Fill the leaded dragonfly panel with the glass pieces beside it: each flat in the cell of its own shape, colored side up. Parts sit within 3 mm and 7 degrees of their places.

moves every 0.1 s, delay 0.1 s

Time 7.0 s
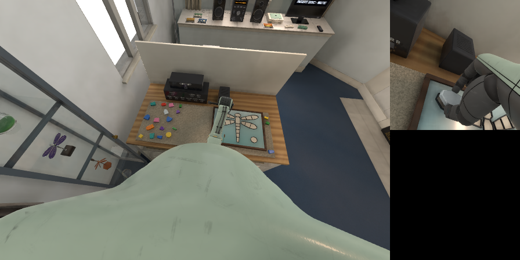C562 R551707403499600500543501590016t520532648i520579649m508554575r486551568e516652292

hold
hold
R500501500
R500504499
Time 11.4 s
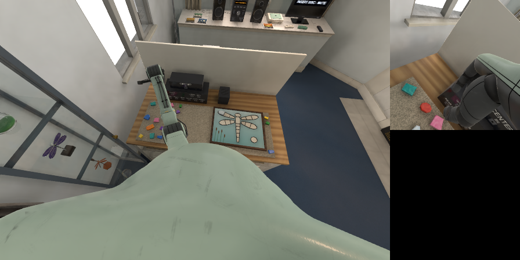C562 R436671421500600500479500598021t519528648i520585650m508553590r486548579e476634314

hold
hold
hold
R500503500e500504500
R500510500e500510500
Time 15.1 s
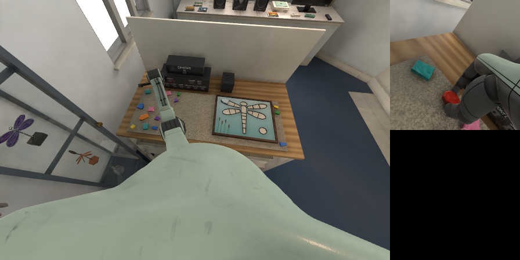C562 R432680426500600500480499598012t520535648i520579650m508553588r486548578e474630317

R500492499i501491498m500500496r500500497
R500482500t501508498m500500496r500500497
R500477501m500500496r500500497
R500485500m500500496r500501497
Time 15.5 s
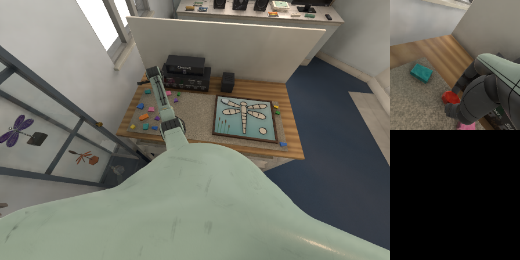C562 R433675426500600500480500598011t520535648i520578650m508553582r486549574e474630317

R500495500m500500496r500501497
hold
Rm500501497r500501497
R502499499
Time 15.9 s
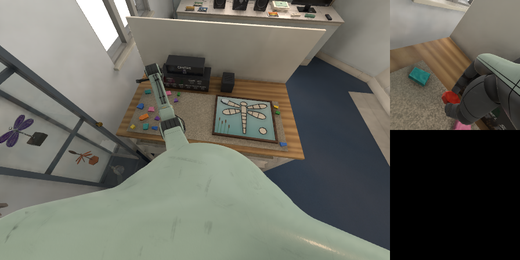C562 R433673426500600500480500598011t520535648i520578650m508553578r486549570e474629318

R508494498500501500500
R518489497r500502499
R537488493500503500500
R555490490500504500500
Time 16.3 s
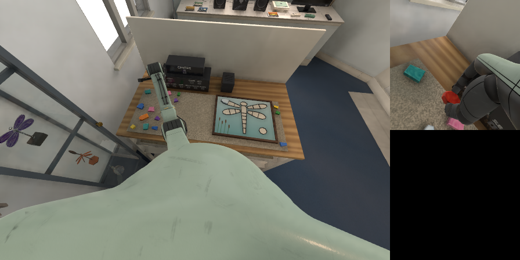C562 R438669425500600500481500598012t520535648i520578650m508554576r486551568e476631317

R564494488499504500500
R567497487499505500500
R568500487499505499500
R568500487499505499500
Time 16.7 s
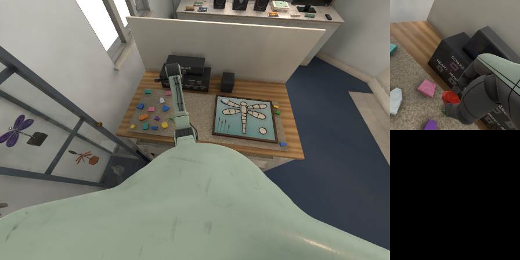C562 R466667420500600501488499599012t520535648i520578650m508554576r486552568e487639311

R567500487499505500500
R568500487499505500500
R568500487499504499500
R567500487499504499500
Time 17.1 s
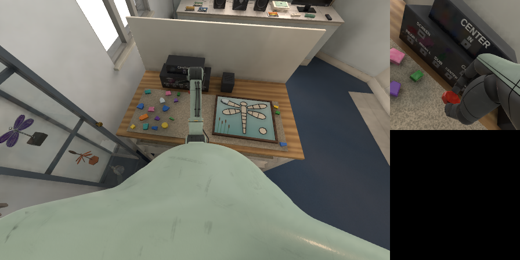C562 R496667414500600500495500600012t520535648i520578650m508554576r486552568e500645306

R567500487499505499500
R567500488500505500500
R567500487500505500500
R567500487500505499500
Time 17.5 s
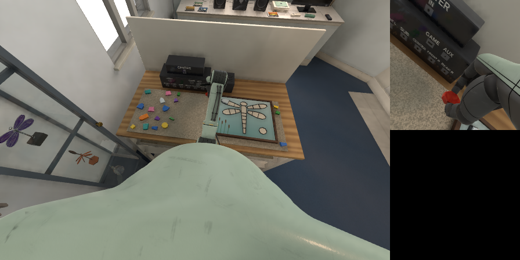C562 R522667409500600500501500600012t520535648i520578650m508554576r486552568e512646302

R566500487500505499500
R566500487499505500500
R567500487499505500500
R566502488500505499500
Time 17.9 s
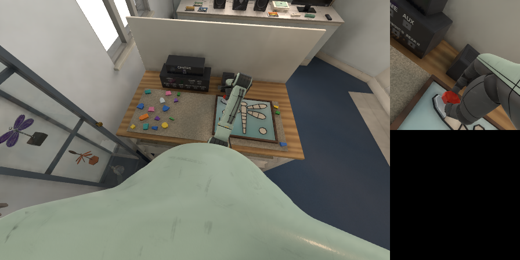C562 R556667403499600500510500600012t520535648i520578650m508554576r486552568e524645301

R561506488500504499500
R554508489500504499500
R537511492
R519510497501501499500
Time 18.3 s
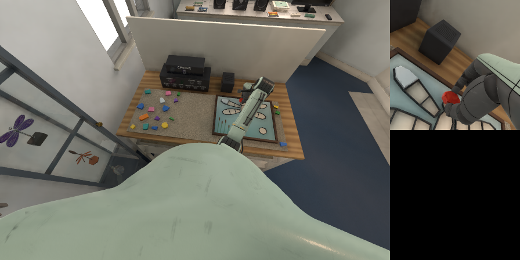C562 R581670398500600499516501599012t520535648i520578650m508554576r486552568e536641300

R506506499
R501502500500501499500
hold
R499500500
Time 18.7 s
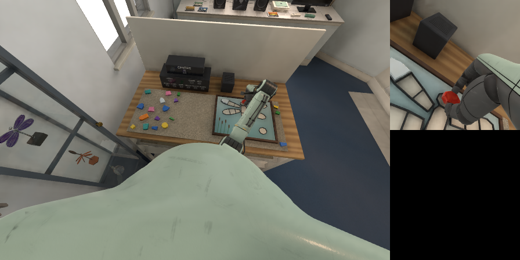C562 R585672397500600500516500599012t520535648i520578650m508554576r486552568e538641299

R499501500
R499504501500499500500
R499507501
R500508501
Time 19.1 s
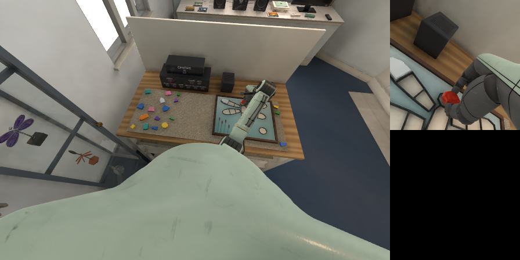C562 R584674398500600500516500599012t520535648i520578650m508554576r486552568e537641299

R500507500
R500506500
R500505500
R500503500
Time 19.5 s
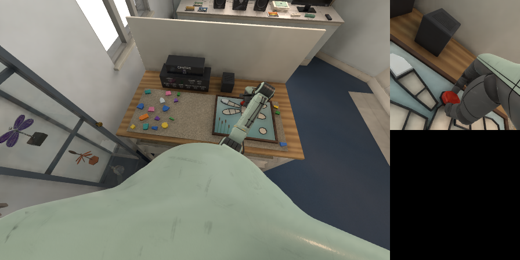C562 R584677398500600500516500599011t520536648i520578650m508554576r486552568e537642299

R499502500500499500500t500506499i501493498
Rt500502500i500498500
Rt501500500i500501500
R500500499t501499500
Rt501499500
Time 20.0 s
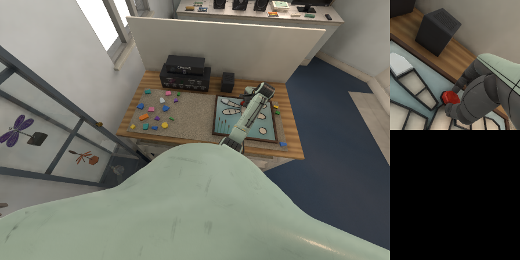C562 R584677398500600500515500599012t519535648i520580650m508554576r486552568e537642299

R500500500t500498500i500500499
hold
hold
R500499502i500500501
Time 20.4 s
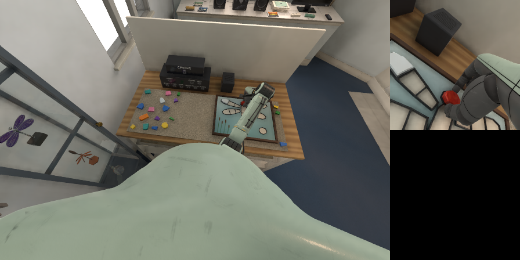C562 R584677398500600500515500599015t520533648i520581649m508554576r486552568e537642299

R500498504t500500501i500503501m499499513r500496512
R500499503t500503501
R500501501t500499500i500499500
Rt500503499i500494499r500500502
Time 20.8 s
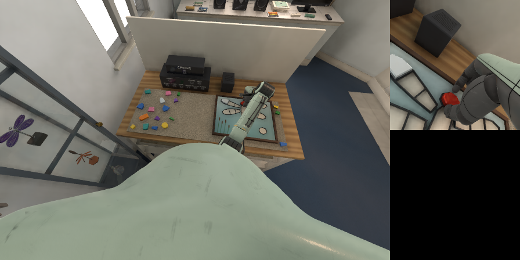C562 R584677399500600500515500599017t519532649i520584650m508552586r487548577e537641299

Rt501507498i501490498m500500497r500501497
Rt501510498i501490498r500500496
Rm500500496
R501500500t501509498i501494499m500500496r500500497
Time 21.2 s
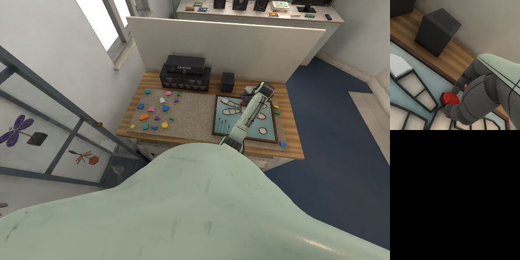C562 R584677399500600500515500599012t519533648i521577649m508552586r486549576e537641299

R502500500t501510498r500500497
Rm500500496r500500497
R501501500m500500496r500501497
R501502500t500509498r500501497
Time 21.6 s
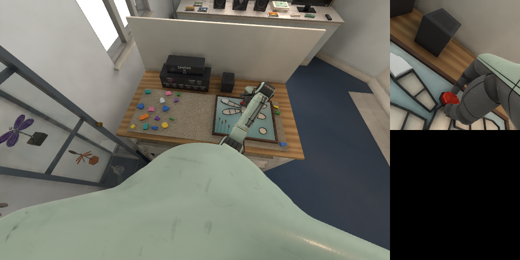C562 R585677399500600500515500599012t520534648i521577649m508552582r486548573e538641300

R500502501t500507499i500495499m500500498r500500498
R500501501t500502500i500498500m500500501r500499501
Rt501500500i500501500m500500502r500499502
R501501500t500500499
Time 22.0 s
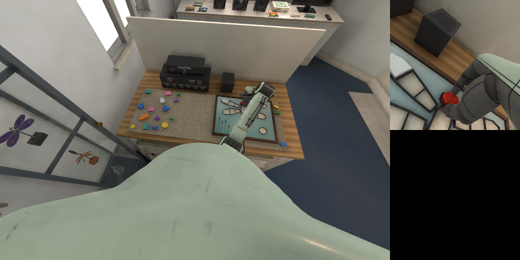C562 R585677399500600500515500599013t520533649i521577650m508552579r486549571e538641300

Rt500500499i500501500
R500500500t500499500i500501500
Ri500502500
R500499500t500499500i500501500
R500491500
R498483500m500500502r500500501
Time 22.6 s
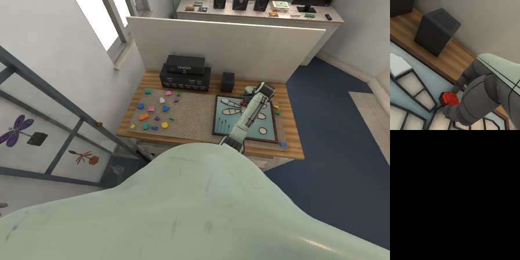C562 R585677399500600500515500599016t520531649i521580650m508553581r486548572e538641299

R492482501i499501500m500499504r500500504
R482486503500499500500t500498500i499503500m500500506r500500506
R464488506500497499500t499494500i498507500m500500506r500500505
R446490509499496498500i499507500m500500503r500500503
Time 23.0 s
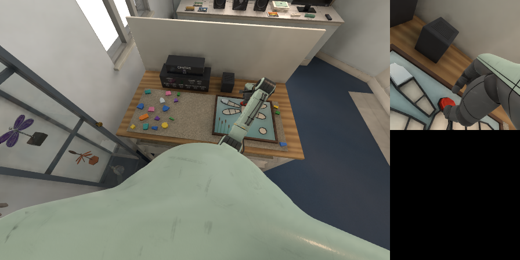C562 R581670399501600500514500599017t520530648i521581650m508552585r487548576e536641301

R437494511499495498500m500500503r500500502
R434497511500495498500m500501502
R435499510500495498500
R435499511499495498500
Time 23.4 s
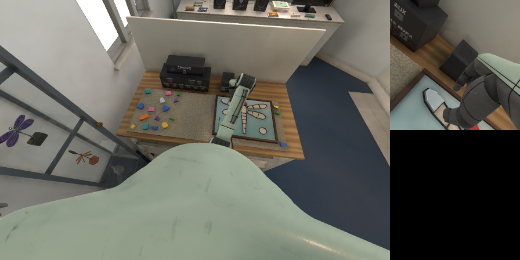C562 R555667403504600500508499600026t519525648i520588650m508552589r486548579e524645301

R434499511499495498500
R434500511500495498500
R435500510500495498500
R435500510500495498500
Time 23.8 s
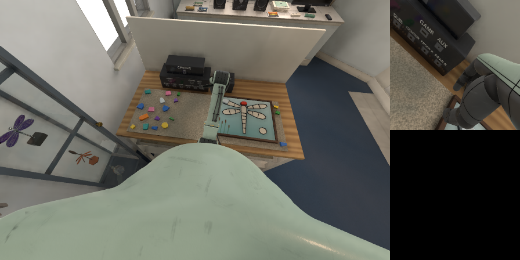C562 R526667408508600500500500600027t519525648i520588650m508553590r486548580e512647302

R435500511500495498500
R434499511500495498500
R434499510501495498500
R434500510501494498500
